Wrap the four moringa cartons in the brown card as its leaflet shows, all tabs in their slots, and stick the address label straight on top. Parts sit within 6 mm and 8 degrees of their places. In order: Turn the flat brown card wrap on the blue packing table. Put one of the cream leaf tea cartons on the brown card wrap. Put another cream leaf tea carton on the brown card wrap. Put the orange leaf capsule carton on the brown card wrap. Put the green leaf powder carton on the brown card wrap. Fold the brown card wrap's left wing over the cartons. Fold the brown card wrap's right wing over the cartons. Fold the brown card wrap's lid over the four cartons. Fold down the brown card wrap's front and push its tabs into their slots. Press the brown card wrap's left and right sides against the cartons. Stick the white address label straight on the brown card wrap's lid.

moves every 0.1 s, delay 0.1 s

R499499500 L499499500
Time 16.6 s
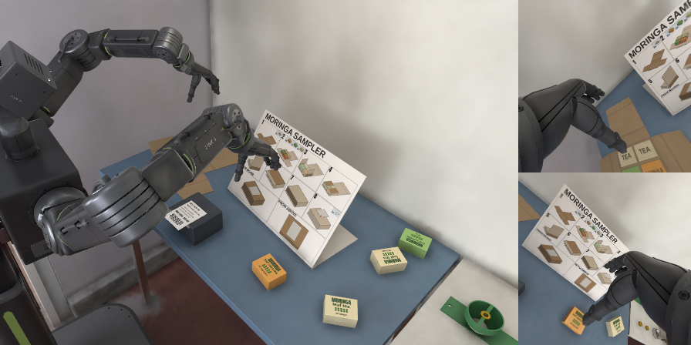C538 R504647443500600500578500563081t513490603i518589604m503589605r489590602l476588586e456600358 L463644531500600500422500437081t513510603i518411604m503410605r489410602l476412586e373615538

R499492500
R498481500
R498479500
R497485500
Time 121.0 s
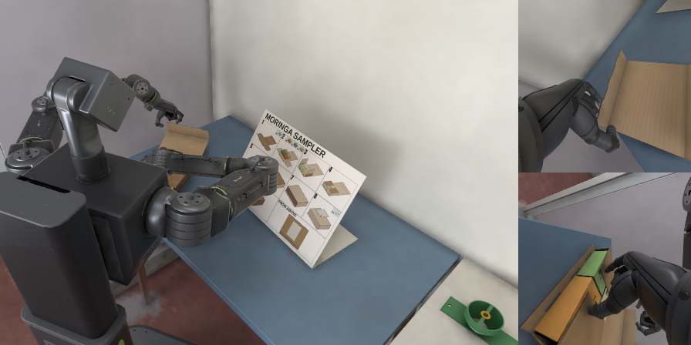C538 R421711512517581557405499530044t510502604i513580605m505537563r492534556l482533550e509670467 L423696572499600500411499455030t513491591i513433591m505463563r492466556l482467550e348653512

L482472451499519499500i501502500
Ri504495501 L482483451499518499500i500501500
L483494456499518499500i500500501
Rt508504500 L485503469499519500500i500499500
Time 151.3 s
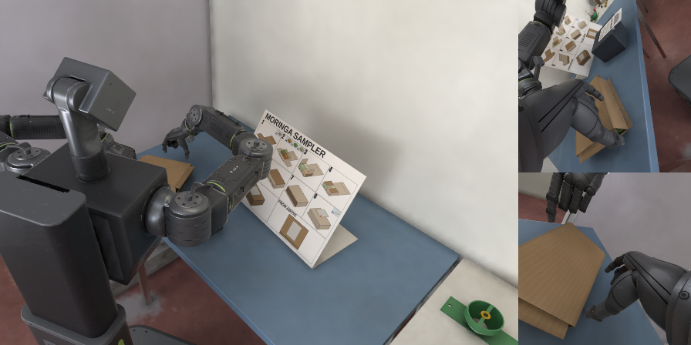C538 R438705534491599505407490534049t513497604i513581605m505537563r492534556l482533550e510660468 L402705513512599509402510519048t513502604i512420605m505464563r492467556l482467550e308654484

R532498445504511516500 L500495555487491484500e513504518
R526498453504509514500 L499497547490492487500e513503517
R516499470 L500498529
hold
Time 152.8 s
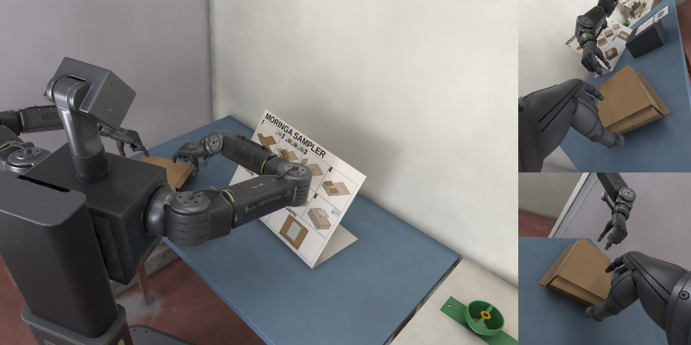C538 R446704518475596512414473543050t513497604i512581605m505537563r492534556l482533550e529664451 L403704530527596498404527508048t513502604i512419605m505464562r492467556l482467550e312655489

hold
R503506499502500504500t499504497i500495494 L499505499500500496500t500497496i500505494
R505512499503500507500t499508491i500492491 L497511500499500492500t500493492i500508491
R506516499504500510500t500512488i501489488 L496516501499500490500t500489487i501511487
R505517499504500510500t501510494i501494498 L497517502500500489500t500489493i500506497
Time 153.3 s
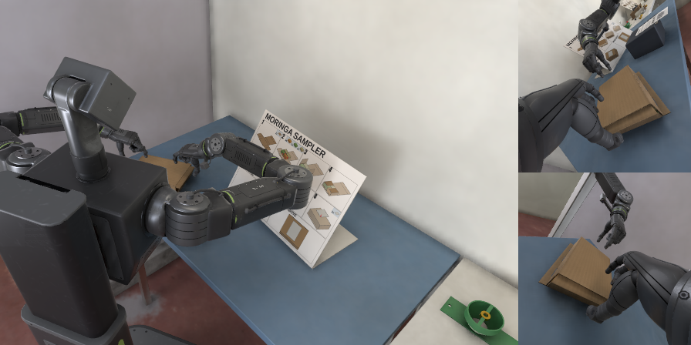C538 R447706518471595514415468542039t512504598i512574598m505537563r492534556l482533550e530668448 L403706530532595497406533508039t513497599i513427598m505464562r492467556l482467550e312657488

R501520499504500507500t501513499i501488498m500500498r500500498l501500499 L500519500t500487498i501511498m500500498r500499498l500500499
R498521500t500500498i500498497m500499500r500500499l501500500 L504521498t500500499i500501498m500499500r500499500l501500500
R493515501t500502500i500498499m500500499 L508515497t500497498i500502499r500500499
R489508502t501512496i502488494m500500498r500500498l500500499e493502508 L511508496t500503497i500496498m500500501r500500501l500500501
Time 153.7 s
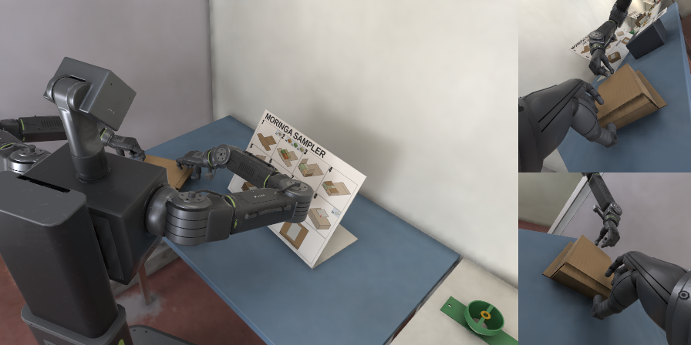C538 R447713518464592518418460541025t513513593i513565593m505536562r492534555l482533549e529675446 L403713530540592496409540508026t513487593i513435593m505463562r492466555l482467550e313661489

R487502502t500499497i500502498m500500501r500500501l500500501 L513502496
R486500502m500500501r500500501 L514500496
R486499502t498491499i498511501 L515499495
R487499502t499496500i499504500 L515498495
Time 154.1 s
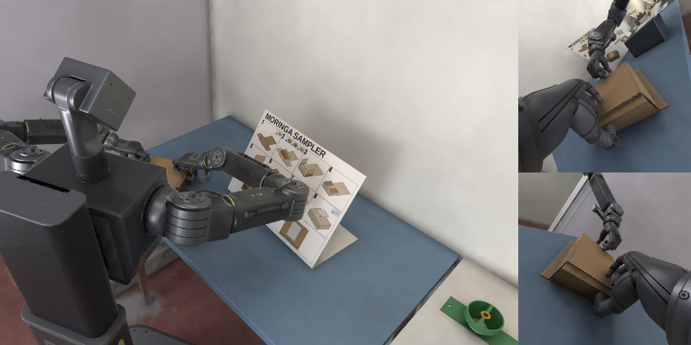C538 R442714519464591518418460541026t513513590i513566591m505536562r492534555l482533550e527675449 L407714529540592496409540508029t513489591i513432592m506463562r492466556l482467550e314661490

R490499501 L511498496500500499500t500500499
Lt500498499
Rt502503499 Lt500496499
Lt501495499
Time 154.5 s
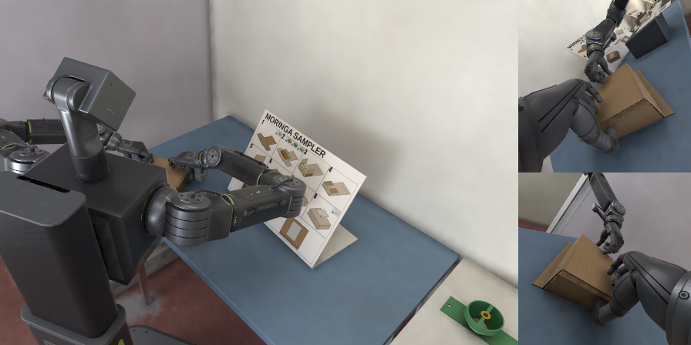C538 R440714520464592518418460541032t512508591i513568591m505537562r492534556l482533550e526674450 L409714528540592496409540508032t512493591i513432592m506464562r492466556l482467550e315662491

Rt502504499
Rt502505499 Lt502494498
Lt502493498
Rt502506498 Lt502493498
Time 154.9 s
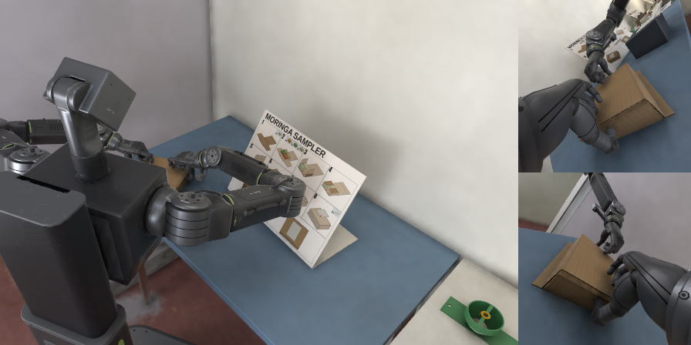C538 R440714520465592518418460541032t512508591i513568591m505537562r492534556l482533550e526674451 L409714528540592496409540508031t512492591i513432592m506464562r492466556l482467550e315662491

Lt502493498
Rt502506498
R498500498500501500500 L503500498500499501500
R501500498499502499500 L500500499500498503500t501494497
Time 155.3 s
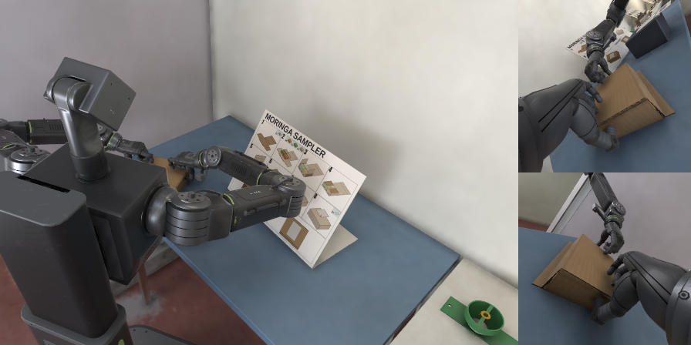C538 R440714520465592518418460541030t513510591i513568591m505537562r492534556l482533550e526674450 L409714528540592496409540508030t513490591i513432592m506464562r492466556l482467550e315662491

R502500498498502496500t502505498 L499500499500498505500t501494497
R501500498497502494500 L500501499500499507500
R499501499496501492500 L501501499500499508500
R499501499496500492500t501502499 L502501499500500509500t500498498e506492508
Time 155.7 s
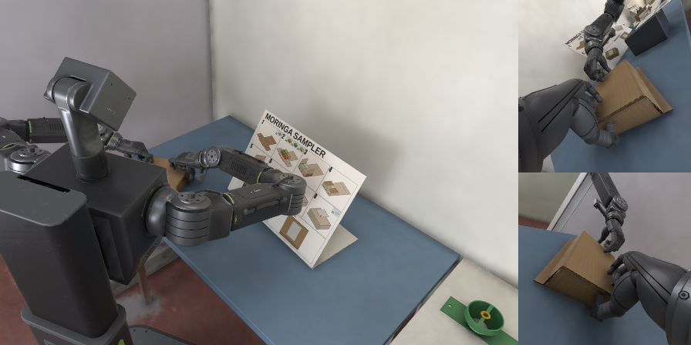C538 R441715520469594516417465543027t514513590i513569591m505537562r492534556l482533550e526671452 L409715528535594497406535507026t513486590i513431591m506464562r492466556l482467550e315660492

R499501499496499493500i500499501 L502501498500501508500t500499499i499501500
R499501499498496495500t500501499 L502501498500504505500t500500499
R498502498499493497500 L502501497500507503500t500501499
R498502497499492499500t499500499i500498502 L501502497500508502500i500502501
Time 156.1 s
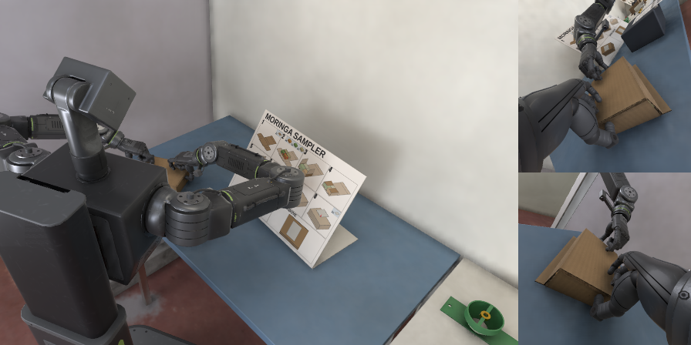C538 R441715520475596512414472542027t514514590i513568590m505537562r492534556l482533550e524669454 L409714528528596497404528509026t514486590i513432590m506464562r492466556l482467550e317658493

R497502496499491499500t499499499 L502502496500509501500t500501499
R496502496500491499500t499499500 L503502495500509501500t500502499
R495503497500490499500t499499500i500498502e492503507 L504502495501510501500t500502500i500502502
R494503497500490499500t499499500 L505502495500509501500
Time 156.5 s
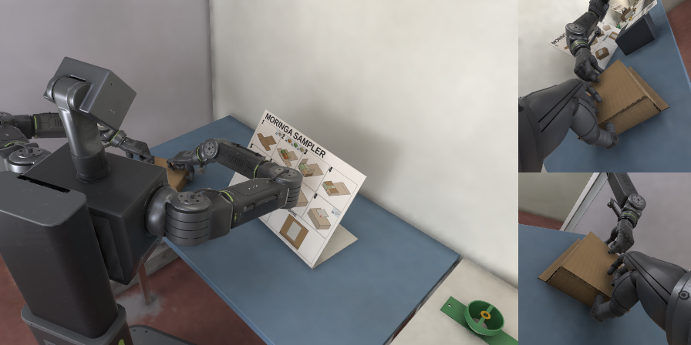C538 R440714519475596510410473534028t514512590i513567591m505537562r492534556l482533550e523671455 L409714528527596494406527518027t513488590i513433590m506464562r492466556l482467550e319659495

R494503497500492500500 L504502495500508501500t499501499
Rt499500499i500500502 Li499500502
L503503497i499499502
Rt499502499i500501502
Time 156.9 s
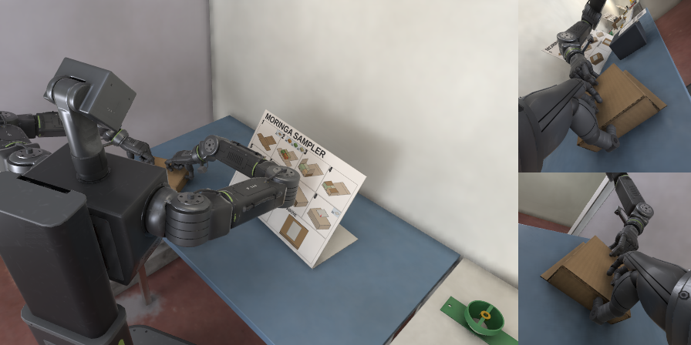C538 R439714519474596508408472527030t513509591i513566591m505537562r492534556l482533550e522671456 L410714527526596493407527526029t513490591i513434591m506464562r492466556l482467550e320660496

Rt499503499 Li499498501
Ri500502502
Lt499498499
R497503498500499503500 L502503498499500497500i499497502
R498503499501499506500t499504499i500502502 L501502498498500493500t499497499
R498502499502499509500i500502502 L501502498498500491500
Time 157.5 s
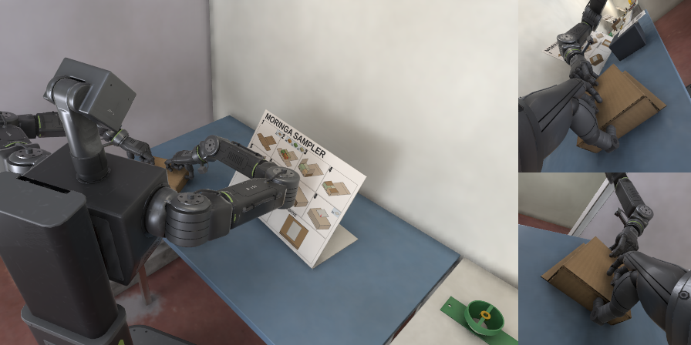C538 R439714519471595508408470526030t512509591i513567592m505537562r492534556l482533550e522672455 L410714527529595492408530525030t513490591i513432592m506464562r492466556l482467550e320660496

R499502499502500510500i499502501 L501501498498500490500
R501501498502501507500t500506499i500497499r500500499l500500499 L499501499498500492500t500494499i500503499m500500499r500500499l500500499
R504501498t501512498i502489496m500500498r500500498l500500498 L496501500499499495500t501488498i502511497m500500497r500500497l501500498e498500498
R506501497501502502500t502518496i503483493m500500497r500500497 L494500501499498498500t502482496i503517494
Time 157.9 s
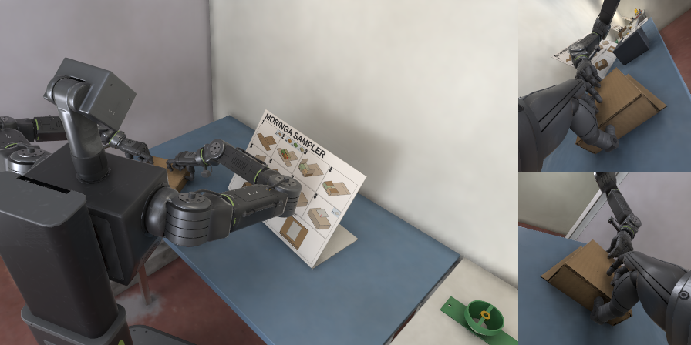C538 R440714519464593511411462526026t513512590i513564592m505537562r492534555l482533549e523676452 L409714527537592490411538524026t513488590i513435592m506463561r492466555l482467549e318662494

R508498497500503501500t500499500i499503500m500500501r500500501l500500501 L492498501500497500500t500501500i500497499m500500501r500500501l500500501
R509491497500504500500i499510502l500500501 L491490501500496501500t500504500i499491501r500500502
R510482497499506498500t500493501i498513503 L491482502501494502500t499508501
R511473498499508497500t500497500i500504500 L491473503501492504500t500504501i499496501
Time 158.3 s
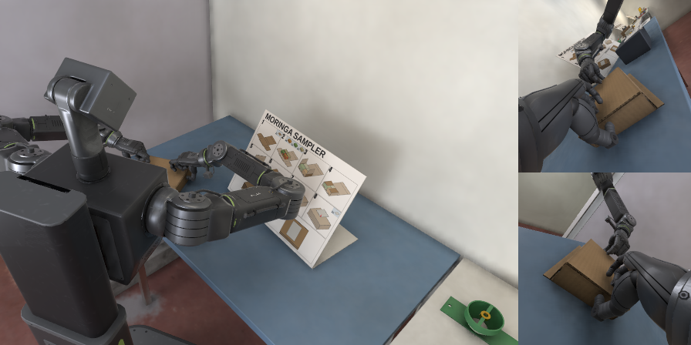C538 R443712518464593512413462530028t513512591i513568592m505537562r492534555l482533550e526675450 L406712528537593491410538520028t513489590i513433591m506464562r492466555l482467550e316660492

R510469498499509496500e512470498 L492469503501491504500t500501500
R507476499e508477499 L494476502500493503500t500499500i500501500
Ri500499500 Li500501500
L499496500500499501500
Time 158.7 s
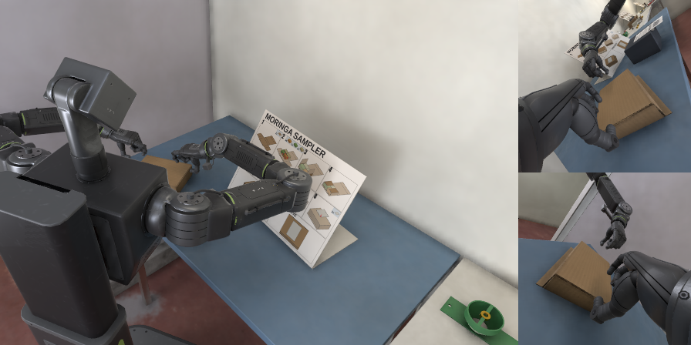C538 R446704518468594514414465537029t513511590i513568591m505537563r492534556l482533550e529667449 L404704529534594495407534512029t513489591i513432591m506463562r492466555l482467550e313656489

R501499499
L501499499
hold
R500493499
R500482499
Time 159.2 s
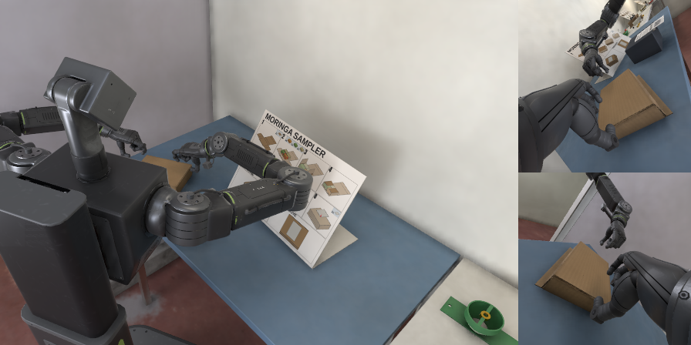C538 R446704518468594514414466537029t513511590i513568591m505537563r492534556l482533550e529666449 L404704529534594495407534513028t513489591i513432591m506463562r492466555l482467550e313656489

R500477499
hold
hold
hold
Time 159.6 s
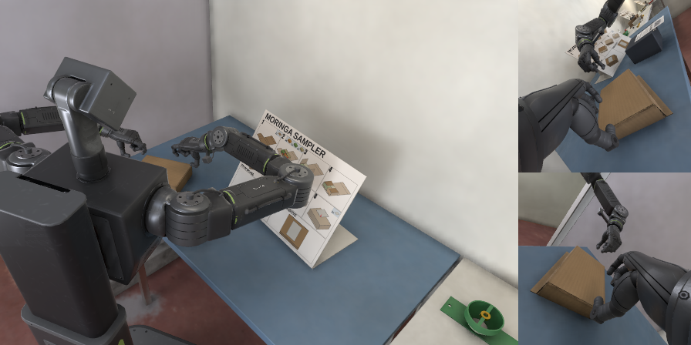C538 R446698518468594514414466537029t513511590i513568591m505537563r492534556l482533550e530664450 L404704529534594495407534513028t513489591i513432591m506463562r492466555l482467550e313656489

hold
B499500501
B492499510
B480498525
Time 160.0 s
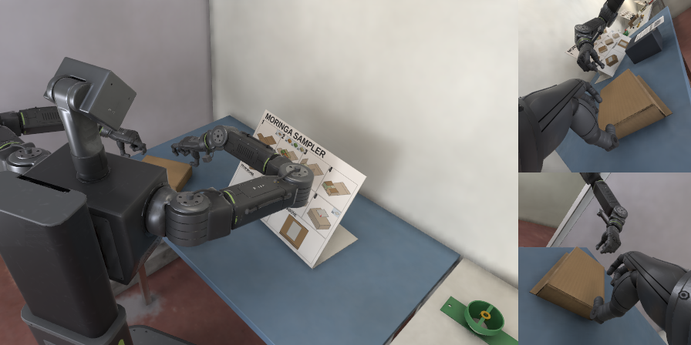C538 R444698518468594513414465537029t513511590i513568591m505537563r492534556l482533550e529664450 L402704529533594495407534511028t513489591i513432592m506463562r492466555l482467550e311656487

B467496542
B456494555
B450493562
R501499498 B449493563
